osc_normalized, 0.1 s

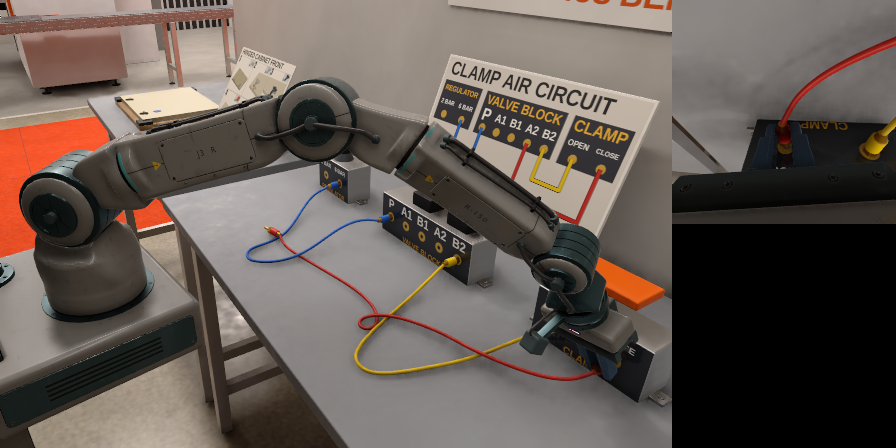R 581 -561 50, 42 -19 -89, 14 98 -14, 15. Base. Camera -96 -787 599, 56 69 -46, 78 -63 -1

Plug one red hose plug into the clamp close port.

[0.027, 0.002, 0.000, 0.000, 0.000, 0.000, 0.99, 0.000, 0.000, 0.000]
